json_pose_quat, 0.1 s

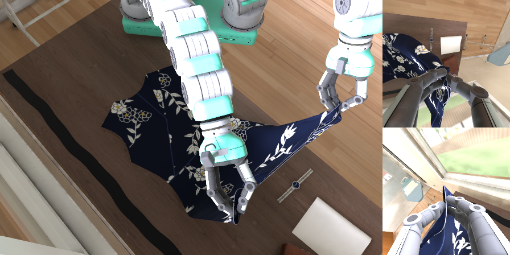R 928 179 1240, 81 34 -48, 9 -87 -48, 0, tips 0 -10 146, 12 6 147, -12 5 147. L 675 403 1242, 42 16 -89, 57 71 40, 0, tips 0 6 144, 12 -7 147, -12 -13 144. Camera 1065 95 1878, -42 -3 -91, -11 99 2
{"right": {"position": [0.928, 0.179, 1.240], "rotation": [0.241, -0.855, 0.076, -0.452], "gripper": 0.000, "thumb": [0.000, -0.010, 0.146], "index": [0.012, 0.006, 0.147], "middle": [-0.012, 0.005, 0.147]}, "left": {"position": [0.675, 0.403, 1.242], "rotation": [0.172, 0.344, 0.910, 0.156], "gripper": 0.000, "thumb": [0.000, 0.006, 0.144], "index": [0.012, -0.007, 0.147], "middle": [-0.012, -0.013, 0.144]}}

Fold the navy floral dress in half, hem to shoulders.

{"right": {"position": [0.928, 0.178, 1.240], "thumb": [0.000, 0.010, 0.136], "index": [0.012, -0.009, 0.140], "middle": [-0.012, -0.007, 0.141]}, "left": {"position": [0.674, 0.403, 1.242], "rotation": [0.173, 0.344, 0.910, 0.156], "thumb": [0.000, -0.007, 0.138], "index": [0.012, 0.007, 0.141], "middle": [-0.012, -0.006, 0.142]}}
